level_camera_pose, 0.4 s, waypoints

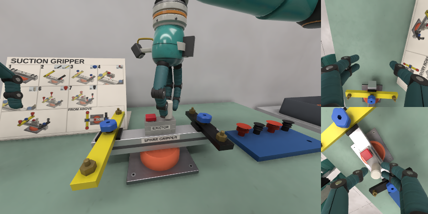R 15 82 229, 0 100 0, 37 0 93, 29, tips 0 -23 146, 12 23 147, -12 23 147. L -311 70 179, 0 100 0, -16 0 99, 69, tips 0 44 145, 12 -43 147, -12 -43 147. Base. Head -24 20. Camera 227, 0 34 94, 100 0 0
R504521307500600500537500593029t500500500i500500500m500500500 L422518295500600500484500599069t500500500i500500500m500500500 B500500500 E500500

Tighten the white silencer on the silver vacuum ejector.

R504521307500600500452500588030i500501500 L422518295500600500484500599070
